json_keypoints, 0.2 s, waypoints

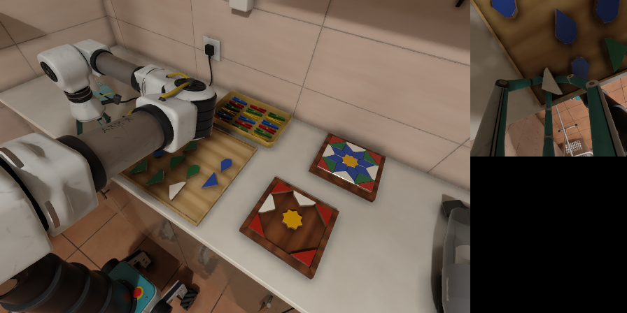R 360 174 19, 0 0 -100, -84 -55 0, 28, tips 0 -20 199, 19 11 199, -17 10 199. Base. Camera 144 -430 598, 56 31 -76, 54 -84 5
{"arm": {"points": [359.7, 174.9, 139.0, 380.2, 187.8, 18.9, 339.6, 161.2, 19.0], "thumb": [0.0, -20.3, 199.1], "index": [18.6, 11.2, 199.2], "middle": [-17.3, 9.9, 199.3]}, "base": [0.0, 0.0, 0.000]}

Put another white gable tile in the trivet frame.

{"arm": {"points": [360.1, 174.7, 146.2, 374.4, 183.6, 26.2, 346.0, 165.0, 26.2], "thumb": [0.0, -15.1, 197.9], "index": [11.0, 6.9, 197.2], "middle": [-9.9, 5.5, 196.9]}, "base": [0.0, -0.1, 0.000]}
